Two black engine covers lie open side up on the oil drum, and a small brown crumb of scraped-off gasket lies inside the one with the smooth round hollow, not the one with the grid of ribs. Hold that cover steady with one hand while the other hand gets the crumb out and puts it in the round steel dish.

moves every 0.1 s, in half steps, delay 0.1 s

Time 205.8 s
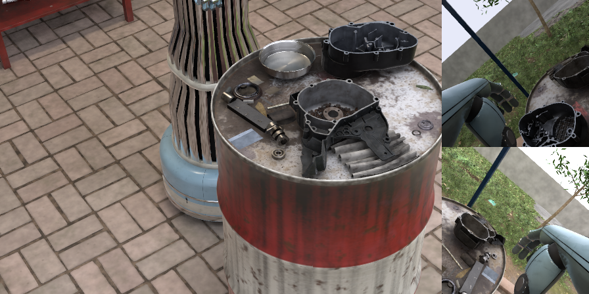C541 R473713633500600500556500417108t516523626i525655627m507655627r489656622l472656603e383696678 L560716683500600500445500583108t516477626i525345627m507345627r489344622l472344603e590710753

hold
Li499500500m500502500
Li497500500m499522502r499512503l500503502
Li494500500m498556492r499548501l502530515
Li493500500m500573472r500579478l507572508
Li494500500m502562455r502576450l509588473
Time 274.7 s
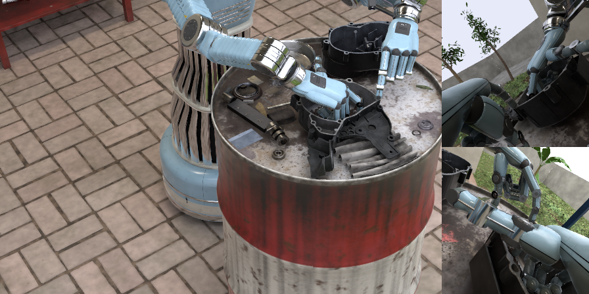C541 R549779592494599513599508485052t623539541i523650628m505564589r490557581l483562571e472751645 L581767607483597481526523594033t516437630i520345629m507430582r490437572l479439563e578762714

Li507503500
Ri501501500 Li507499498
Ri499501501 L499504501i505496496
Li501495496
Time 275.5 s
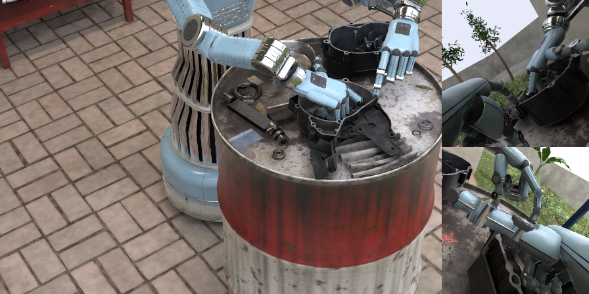C541 R549779592494599513599508486053t623539541i525651628m505564589r490557581l483562571e473751645 L581767607483597482526522594034t516439629i521347626m506430582r490437572l479439563e578760713

R500494500i498500500 L491470475497492500500i498514501
R500494500i500500499 L483484467496488498500i500512500
R497494500500504506500 L479492462496486498500t500499500i500512500
R496494501500508508500i502500499 L478494461494486500500i500512500
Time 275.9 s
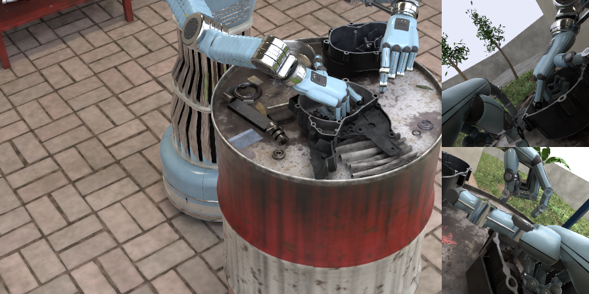C541 R549778591493599513599509485052t623539541i523651628m505564589r490557581l483562571e473750645 L578762601484597479520523595024t517439627i516367627m506430582r490437572l479439563e575757710

R496490501500508508500 L481494464494486500500i500512500
R494492500500508508500 L483496469497488500500i500501500
R494492500500508508500 L491496481497492500500t499493499i500505500m501502498r500500498l501500498
R494492503500508508500 Lt499499500i500505500m501501500r500500499l501500500
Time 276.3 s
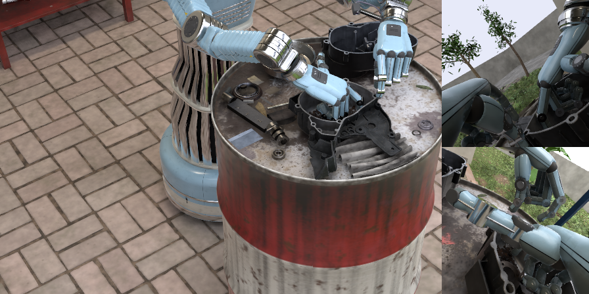C541 R548777591488598514597515479052t623539541i525651627m505564589r490557581l483562571e473749645 L575761594486596476511526596019t517439627i516377628m507430582r490437572l479439563e571756707

R496492501500508508500 Lt500495500i501509500m500501498r500500498l501500499
R496494501500506508500 Lt500489499i502516498m500501496r500500496l501500497
Lt499501500i500501500m500501500r500500501l501500501
R499498501
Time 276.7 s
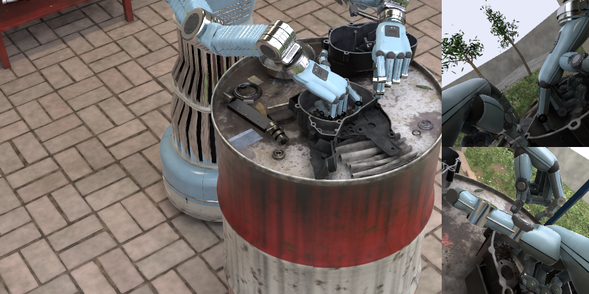C541 R546775591482597514594521474052t623539541i525651627m505564589r490557581l483562571e473747645 L575761593486596475510527596005t518432627i518391627m507430580r490437569l479439560e571756707

Ll500500502
Ll501500501
hold
Ll501500500
L505510506
